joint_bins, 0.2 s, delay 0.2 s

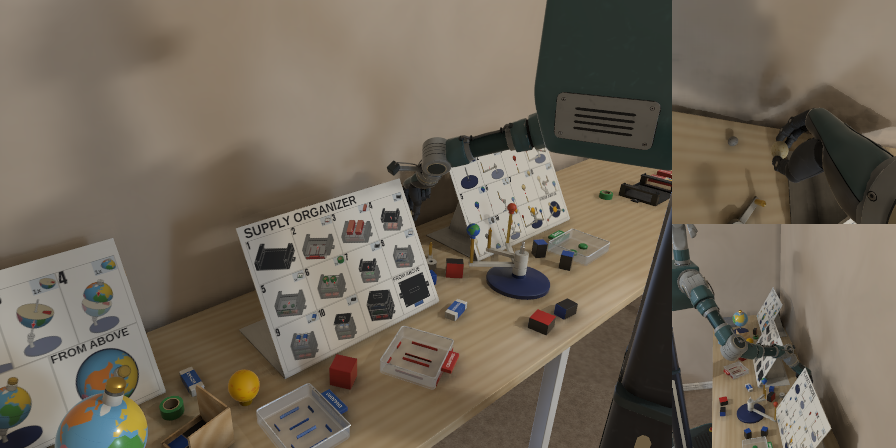R joints 16 48 -36 75 14 -53 75, 521 -434 103, 0 0 -100, 72 -70 0, 20, tips 15 30 124, 24 66 125, 6 65 125, -10 43 56, -22 42 51. Torso joints 906. Base. Camera -50 750 709, 51 -74 -44, -83 -56 -2

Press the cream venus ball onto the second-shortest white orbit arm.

102 154 135 169 130 126 139 14 128 128 128 128 128 128 128 128 128 128 128 128 128 128 128 128 128 128 128
